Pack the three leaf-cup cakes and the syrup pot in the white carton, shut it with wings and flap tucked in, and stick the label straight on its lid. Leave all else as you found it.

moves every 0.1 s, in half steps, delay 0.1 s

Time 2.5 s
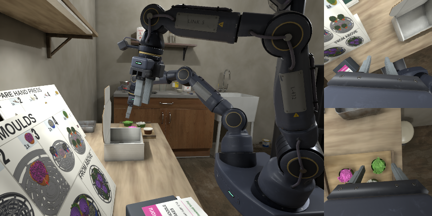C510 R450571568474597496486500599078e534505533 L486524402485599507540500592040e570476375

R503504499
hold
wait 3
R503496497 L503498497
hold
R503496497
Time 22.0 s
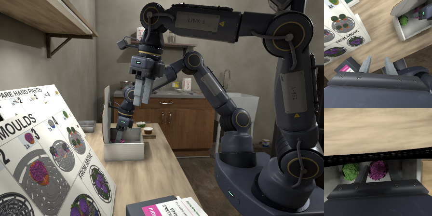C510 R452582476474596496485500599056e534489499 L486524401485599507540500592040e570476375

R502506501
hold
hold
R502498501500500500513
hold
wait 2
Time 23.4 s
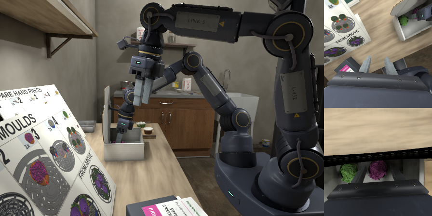C510 R453582477474596496485500599069e535489499 L486524401485599507540500592040e570476375

R506448500
R508434501
R508424506
R512426522500498500500
R515434541500496500500
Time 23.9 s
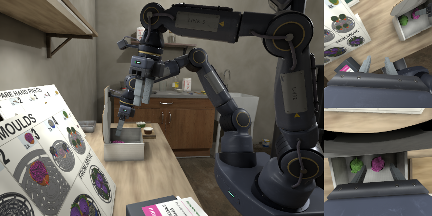C510 R454565479473596496485500599069e542484501 L486524401485599507540500592040e570476375

R517460559501492498500
R518478572501490498500
R519492579500490500500
R519496579500490500500
R521498580500490500500
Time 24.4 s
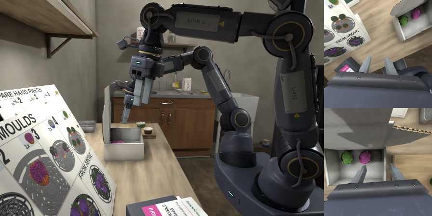C510 R458559497474596494477500597069e549482510 L486524401485599507540500592040e570476375

R522500578500490500500
R519500579500490500500
R517500579500490500500
R516500582500490500500
R517498579500490500500
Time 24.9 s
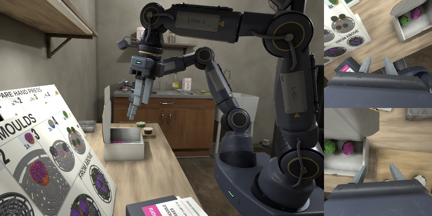C510 R463560517475596491468501595069e553482518 L486524401485599507540500592040e570476375

R518498577502492501500
R518498577502492501500
R517498579500490500500
R515496578500490500500
R517498579500490500500
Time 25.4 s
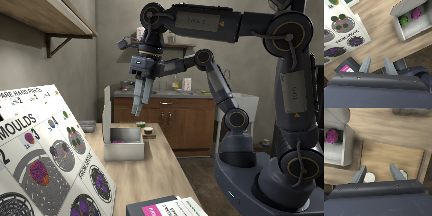C510 R466559538476596489460500592069e554484524 L486524401485599507540500592040e570476375

R520498578500490500500
R520500578500490500500
R518504577502490501500
R516522570502492501500
R514542560500492500500
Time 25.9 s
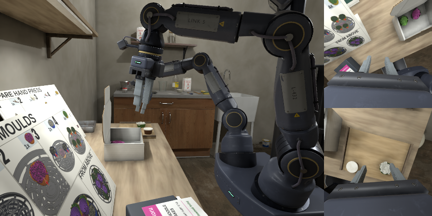C510 R470561558477596487452500588069e553488530 L486524401485599507540500592040e570476375

R510554539
R504558517
R505554504502500501500
R504550500
R503540499
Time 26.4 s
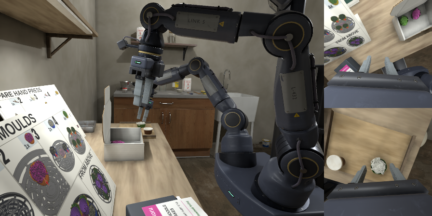C510 R472576563477596487450500586069e549493534 L486524401485599507540500592040e570476375

R503534499
R503524499
R503516499
R501508498
hold
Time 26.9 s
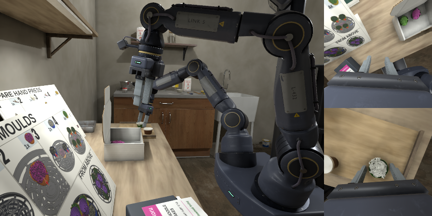C510 R472582563477596487450500586069e548494536 L486524401485599507540500592040e570476375

hold
hold
hold
hold
R501496498
hold
hold
hold
R503498499500500500497
R503498499500500500496
R503498499500500500508
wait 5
R501496498500500500508
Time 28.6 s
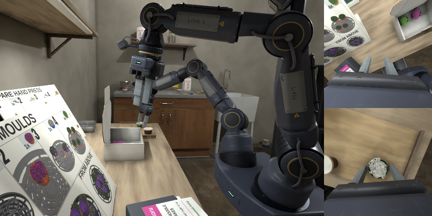C510 R472582563477596487450500586067e548495536 L486524401485599507540500592040e570476375

hold
hold
R503498499500500500497
hold
R503498499500500500497
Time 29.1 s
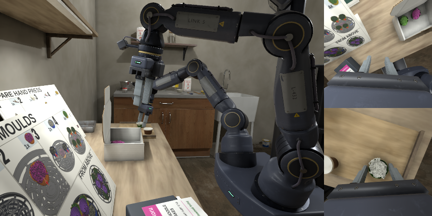C510 R471582563477596486450500586062e548495536 L486524401485599507540500592040e570476375

hold
R501498498502500501497
hold
R501498498500500500497
R503498499
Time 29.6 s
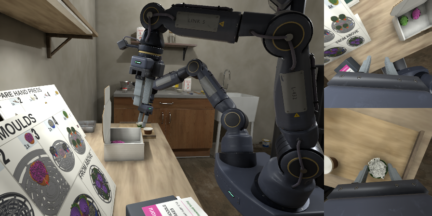C510 R471582563477597487450500586056e548495535 L486524401485599507540500592040e570476375

hold
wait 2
R502486496
R502472496
R501456498
R503444499
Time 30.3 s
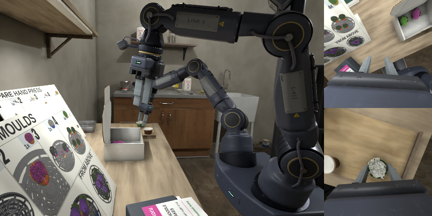C510 R471579563478597487450500586055e549493535 L486524401485599507540500592040e570476375

R502428496
R500420489
R498422469500504500500
R499438445500506500500
R500462428500508500500
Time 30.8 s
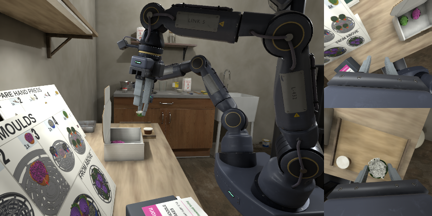C510 R471561559477597487451500587055e553487530 L486524401485599507540500592040e570476375

R500484418500508500500
R499494413500510500500
R498496410499510502500
R499496413500510500500
R499496413500508500500
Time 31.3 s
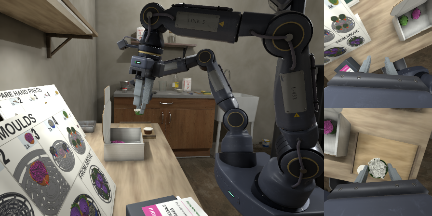C510 R470558538476596489459500591055e558482523 L486524401485599507540500592040e570476375

R498496412500508500500
R499498413498510499500
R499498413498510499500
R500498411500510500500
R499498413499510502500
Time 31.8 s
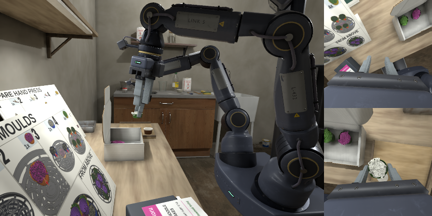C510 R470558516476597491467500594055e560479518 L486524401485599507540500592040e570476375

R497498414499508502500
R497498414500508500500
R498498412500510500500
R501500414500510500500
R502500412500510500500
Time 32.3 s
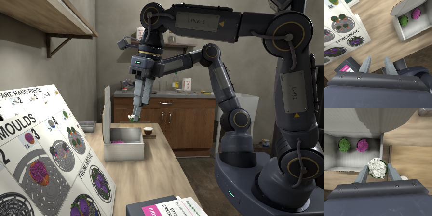C510 R469558493474596493475500597055e557478512 L486524401485599507540500592040e570476375

R499498413500510500500
R499498415500508500500
R498510417500508500500
R498528426500508500500
R501548446
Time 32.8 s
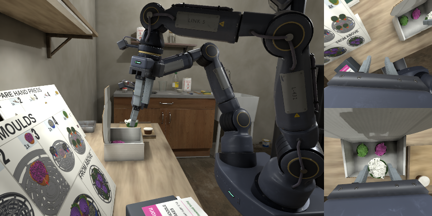C510 R469560472474597496483500599055e551479503 L486524401485599507540500592040e570476375

R503558473499502502500
R502562490
R499558497
R499550502
R500542504
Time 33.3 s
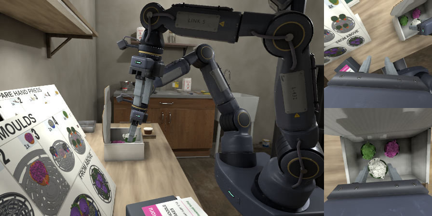C510 R468576466474596496485500599055e545481499 L486524401485599507540500592040e570476375

R501534503
R502530501
R503522499
R502514501500502500500
R502508501
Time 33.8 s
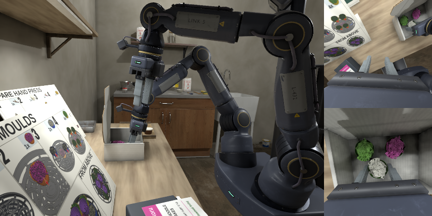C510 R468583466474596496485500599055e542483498 L486524401485599507540500592040e570476375

hold
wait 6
R502500501500500500512
hold
hold
hold
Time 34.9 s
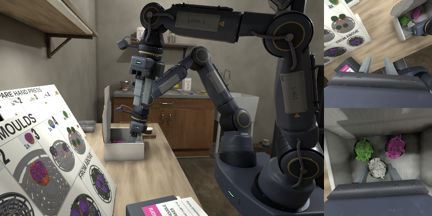C510 R468584466474596496486500599065e542483498 L486524401485599507540500592040e570476375

hold
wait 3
R502486501
R502474501
R503458499
R501448498
